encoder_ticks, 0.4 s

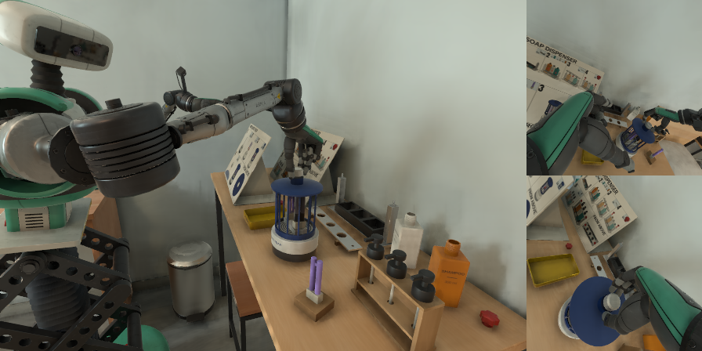R joints 108 63 -89 94 92 -63 7, 582 -260 236, -2 0 -100, 90 43 -1, 36, tips 16 22 124, 23 73 126, 6 72 125, -9 39 61, -22 39 55. L joints 46 44 -18 128 -113 59 -99, 487 51 352, 5 -93 -36, -100 -5 -2, 72, tips 15 12 123, 15 -106 124, 6 -44 74, -10 -40 67, -21 -39 60. Torso joints 229. Camera 211 -812 442, 42 85 -31, 90 -44 0
3282,2760,1033,3122,3090,1326,2132,36,16,22,124,23,73,126,6,72,125,-9,39,61,-22,39,55,2570,2546,1844,3500,767,2721,925,72,15,12,123,15,-106,124,6,-44,74,-10,-40,67,-21,-39,60,229

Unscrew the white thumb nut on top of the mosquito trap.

3341,2665,959,3188,2794,1090,2877,37,15,21,124,23,73,126,6,73,126,-10,39,63,-22,39,58,2566,2546,1843,3498,766,2718,922,72,15,12,123,15,-106,124,6,-43,75,-10,-40,67,-21,-39,61,231
